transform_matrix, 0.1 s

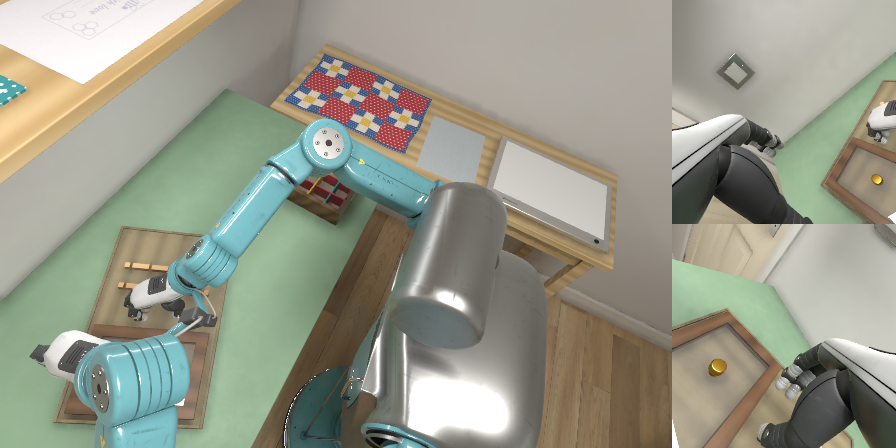R 557 95 933, 0 0 -100, 91 40 -1, 41, tips 15 19 124, 22 75 125, 4 75 125. L 504 260 1157, 0 0 -100, -100 0 0, 96, tips 15 12 123, 21 -106 124, 4 -106 125. Base. Camera 273 341 1779, 4 -58 -81, -92 -33 19
right matrix: -0.403 0.915 -0.004 0.557 0.915 0.403 -0.004 0.095 -0.002 -0.005 -1.000 0.933; gripper: 0.041; thumb: 0.015 0.019 0.124; index: 0.022 0.075 0.125; middle: 0.004 0.075 0.125
left matrix: 0.000 -1.000 0.000 0.504 -1.000 0.000 0.001 0.260 -0.001 0.000 -1.000 1.157; gripper: 0.096; thumb: 0.015 0.012 0.123; index: 0.021 -0.106 0.124; middle: 0.004 -0.106 0.125
base: 0.000 0.000 0.000

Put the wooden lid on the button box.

right matrix: -0.406 0.914 0.002 0.557 0.914 0.406 0.000 0.139 -0.001 0.002 -1.000 0.925
left matrix: 0.000 -1.000 0.000 0.504 -1.000 0.000 0.000 0.260 0.000 0.000 -1.000 1.156
